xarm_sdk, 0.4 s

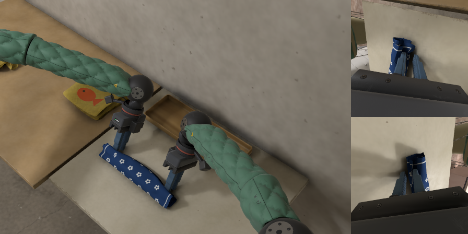R 668 -56 25, -53 0 -85, -85 -1 53, 18. L 667 169 24, -53 -1 -85, 85 1 -53, 18. Camera 148 -572 1156, 48 46 -75, 68 -74 -1
right.set_servo_cartesian([668.4, -56.4, 25.5, 147.7, 0.2, -89.2])
right.set_gripper_position(136)
left.set_servo_cartesian([667.3, 168.6, 23.9, -148.0, 0.3, 91.0])
left.set_gripper_position(138)

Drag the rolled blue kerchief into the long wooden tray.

right.set_servo_cartesian([668.0, -57.0, 29.1, 147.7, 0.2, -89.2])
left.set_servo_cartesian([667.7, 168.7, 27.3, -148.0, 0.2, 91.0])
